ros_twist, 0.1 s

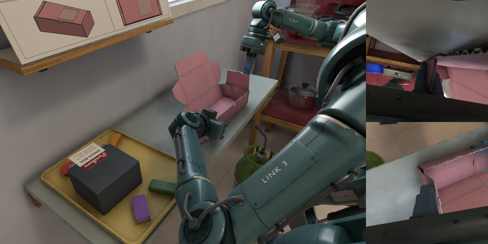R 431 -134 112, -1 34 -94, -2 94 34, 0. L 399 70 22, 4 -89 -46, 100 4 1, 2. Base. Camera 68 621 475, 54 -61 -58, -76 -65 -2

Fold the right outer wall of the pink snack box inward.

right_twist: {linear: {x: 0.000, y: 0.019, z: -0.003}, angular: {x: 0.00, y: 0.00, z: 0.00}}
right_gripper: {position: 0.014}
left_twist: {linear: {x: 0.000, y: 0.000, z: 0.000}, angular: {x: 0.00, y: 0.00, z: 0.00}}
left_gripper: {position: 0.000}
cmd_vel: {linear: {x: 0.000, y: 0.000}, angular: {z: 0.00}}
